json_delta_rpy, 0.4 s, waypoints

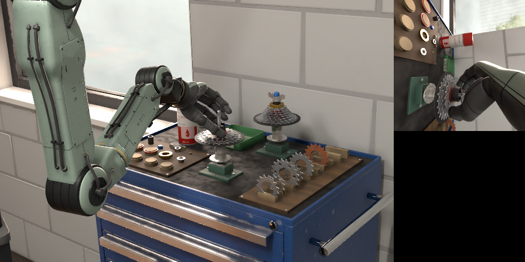R 546 257 129, 67 -25 -70, 44 89 11, 60, tips 20 17 149, 27 95 150, 5 96 150, -16 96 145. Base. Camera -190 -1109 656, 42 85 -33, 89 -46 -5

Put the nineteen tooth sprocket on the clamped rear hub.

{"arm": {"position": {"x": 0.0, "y": 0.0, "z": 14.0}, "rotation": {"roll": 0.2, "pitch": 0.3, "yaw": 0.3}, "thumb": {"thumb_x": 0.2, "thumb_y": -0.3, "thumb_z": 0.0}, "index": {"index_x": -0.1, "index_y": -0.1, "index_z": 0.0}, "middle": {"middle_x": 0.1, "middle_y": -0.6, "middle_z": -0.1}, "ring": {"ring_x": 0.0, "ring_y": 0.2, "ring_z": 0.0}}, "base": {"forward": -0.1, "left": 0.0, "turn_left": 0.0}}
